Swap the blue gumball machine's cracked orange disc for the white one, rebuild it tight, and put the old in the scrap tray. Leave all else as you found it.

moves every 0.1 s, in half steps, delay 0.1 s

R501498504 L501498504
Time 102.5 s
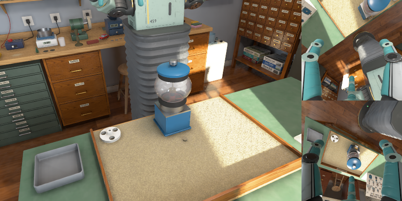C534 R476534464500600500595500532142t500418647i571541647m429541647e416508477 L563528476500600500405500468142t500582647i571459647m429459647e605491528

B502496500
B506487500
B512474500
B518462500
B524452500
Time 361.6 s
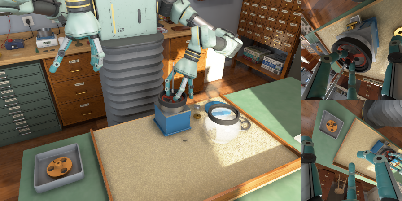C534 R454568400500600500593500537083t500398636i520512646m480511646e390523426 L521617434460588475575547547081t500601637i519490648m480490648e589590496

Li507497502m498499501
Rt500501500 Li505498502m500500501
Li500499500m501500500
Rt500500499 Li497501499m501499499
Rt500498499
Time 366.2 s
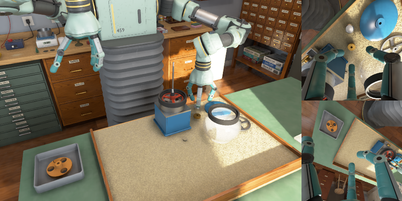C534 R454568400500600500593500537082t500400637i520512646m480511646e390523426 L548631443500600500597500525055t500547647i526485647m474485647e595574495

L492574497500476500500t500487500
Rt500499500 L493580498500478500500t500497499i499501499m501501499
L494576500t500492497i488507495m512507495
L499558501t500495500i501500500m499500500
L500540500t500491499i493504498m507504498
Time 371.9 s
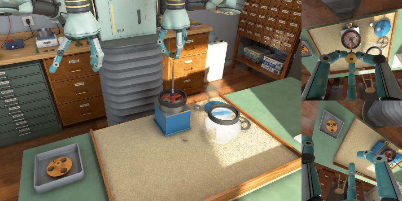C534 R454568400500600500593500537083t500398636i520512646m480511646e390523426 L519574432500600500575500567023t500519646i518490646m484491645e574538469

Rt500502501
Rt500501500
Rt500499499
hold
Rt500499500 L501498504
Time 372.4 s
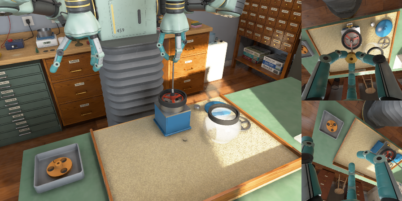C534 R454568400500600500593500537083t500399636i520512646m480511646e390523426 L519577432500600500575500567023t500519646i518490646m484491645e574540469

hold
hold
Rt500501501 L503502503
L504508504
L504514504t501488494i481510489m514507493
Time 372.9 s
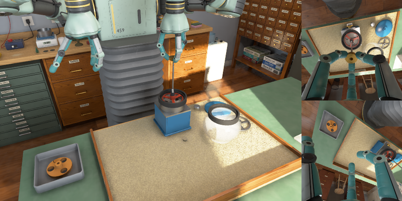C534 R454568400500600500593500537083t500398637i520512646m480511646e390523426 L519577432500600500575500567023t500519646i518490646m484491645e574540469

Rt500501500 L503518506
L501518504
L500518503
Rt500498499 L500512503
hold
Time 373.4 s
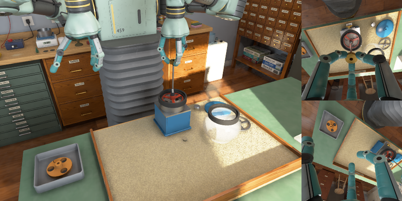C534 R454568400500600500593500537082t500400637i520512646m480511646e390523426 L519581432500600500575500567023t500519646i518490646m484491646e575543469

hold
Rt500501501
hold
Lt501488495i482511490
Rt500501500
Rt500501500
L501498504
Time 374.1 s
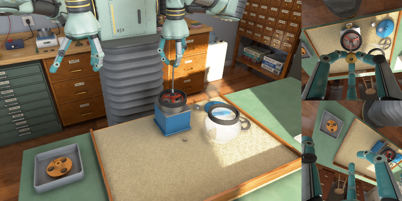C534 R454568400500600500593500537082t500399637i520512646m480511646e390523426 L519581432500600500575500567023t500519646i518490646m484491646e575544469

Rt500498499
Rt500499499
L501496504
hold
Rt500499500
Rt500501501
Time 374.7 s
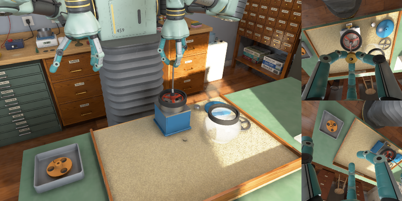C534 R454568400500600500593500537083t500399636i520512646m480511646e390523426 L519581433500600500575500567023t500519646i518490646m484491646e575544469

Rt500500501
L501504501t501489495i483511490m514506494
L501514501
L501532501t501489495i484510491m513505494
L503548503t501490495
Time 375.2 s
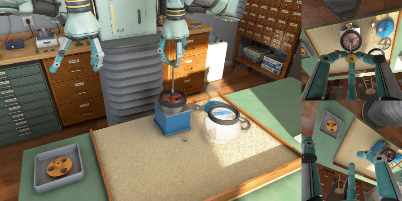C534 R454568400500600500593500537083t500399637i520512646m480511646e390523426 L519582433500600500575500567023t500519646i518490646m484491646e575544469

L503566503t501490495m512505494
L503574503t501490495i484509491
L501572504
L501560504
L501542504
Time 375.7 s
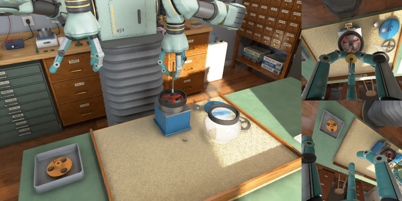C534 R454568400500600500593500537083t500399637i520512646m480511646e390523426 L519594432500600500575500567023t500519646i518490646m484490646e576553470

hold
hold
hold
Lt501491496
hold
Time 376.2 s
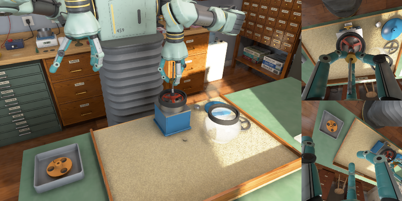C534 R454568400500600500593500537083t500399637i520512646m480511646e390523426 L519600433500600500575500567023t500519645i518490646m484490646e576557470

hold
Lt500504499i490506496m508504497
hold
Lt500504499
Lt500505498i490505495m508504496
Lt500507500i490504495
Lt500506501
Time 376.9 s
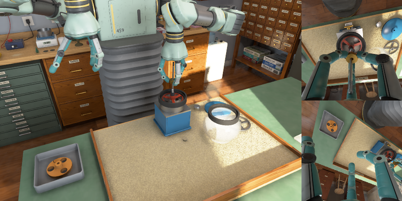C534 R453568400501600500593499537083t500399637i520512646m480511646e390523426 L519600432500600500575500566026t500524644i518491646m483490646e576557470

hold
hold
hold
L506498506497500503500
L506498506496498507500
L507500507490498513500
